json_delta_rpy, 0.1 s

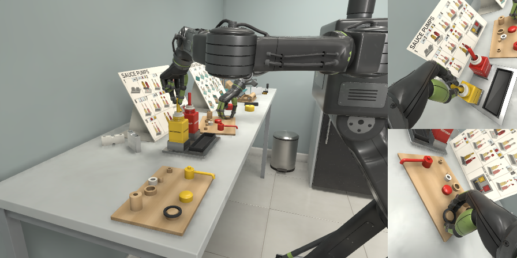R 441 -386 27, 0 0 -100, 77 64 0, 34, tips 15 22 124, 24 71 125, 6 71 125, -10 40 61, -21 39 56. L 543 50 187, 0 -1 -100, -76 65 -1, 3, tips 15 -36 124, 24 -53 126, 6 -54 125, -10 -43 56, -22 -42 51. Base. Camera 232 896 372, 27 -91 -31, -96 -29 0

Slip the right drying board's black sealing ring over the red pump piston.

{"right": {"position": {"x": 0.2, "y": 0.0, "z": 2.1}, "grip": 0.20, "little": {"little_x": -0.2, "little_y": 1.0, "little_z": -0.8}}, "left": {"grip": 0.00, "thumb": {"thumb_x": 0.0, "thumb_y": 5.0, "thumb_z": 1.0}, "index": {"index_x": 1.0, "index_y": -2.0, "index_z": 0.0}, "middle": {"middle_x": 0.0, "middle_y": -3.0, "middle_z": 1.0}}}
